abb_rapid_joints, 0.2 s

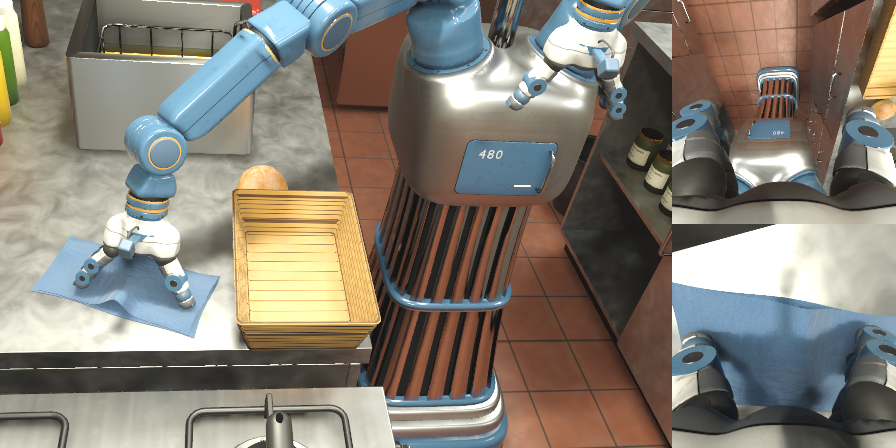R joints 41 69 -30 40 34 42 40, 492 -675 21, 32 -14 -94, -30 -95 4, 115, tips 0 -78 112, 15 75 115, -15 77 113. L joints -49 39 -18 84 -6 69 126, 440 -78 338, 0 0 -100, 0 -100 0, 115, tips 0 72 116, 15 -71 117, -15 -71 117. Torso joints 319. Camera 1312 -578 825, -76 17 -63, 12 98 12
T_ROB_R: MoveAbsJ [41.5,69.2,-29.8,40.4,33.8,42.1,40.2], vmax, fine, tool0;
T_ROB_R: g_MoveTo 114.6;
T_ROB_R: Set_thumb [0.0,-77.7,112.1];
T_ROB_R: Set_index [15.4,75.5,114.5];
T_ROB_R: Set_middle [-15.4,77.1,113.4];
T_ROB_L: MoveAbsJ [-48.7,39.4,-18.2,84.3,-5.6,69.0,125.8], vmax, fine, tool0;
T_ROB_L: g_MoveTo 114.6;
T_ROB_L: Set_thumb [0.0,72.0,115.6];
T_ROB_L: Set_index [15.2,-70.6,117.3];
T_ROB_L: Set_middle [-15.2,-70.6,117.3];
Set_torso [319.0];

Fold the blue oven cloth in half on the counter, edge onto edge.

T_ROB_R: MoveAbsJ [40.3,68.4,-30.2,42.7,33.5,40.5,40.2], vmax, fine, tool0;
T_ROB_R: g_MoveTo 103.8;
T_ROB_R: Set_thumb [0.0,-61.5,119.7];
T_ROB_R: Set_index [15.4,61.8,120.1];
T_ROB_R: Set_middle [-15.4,62.8,120.0];
T_ROB_L: MoveAbsJ [-48.7,39.6,-18.1,84.1,-5.6,69.2,125.8], vmax, fine, tool0;
